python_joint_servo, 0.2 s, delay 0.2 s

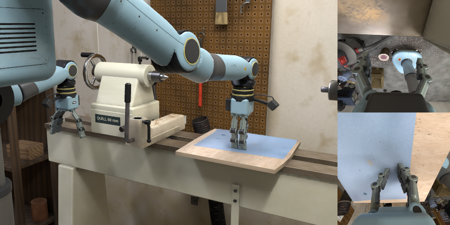R joints 54 10 30 6 -84 -101, 619 -349 937, 0 0 -100, -100 -4 0, 21. L joints 24 0 78 0 -102 0, 502 241 909, 0 0 -100, 0 -100 0, 104. Torso joints 604. Camera -486 -761 1297, 84 50 -22, 51 -86 0
right.servo_j([0.936, 0.172, 0.527, 0.105, -1.467, -1.758])
right.gripper.move(0.021)
left.servo_j([0.413, 0.000, 1.367, -0.001, -1.776, 0.000])
left.gripper.move(0.104)
torso.move(0.604)

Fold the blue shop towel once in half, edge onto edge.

right.servo_j([0.836, 0.181, 0.709, 0.124, -1.550, -1.746])
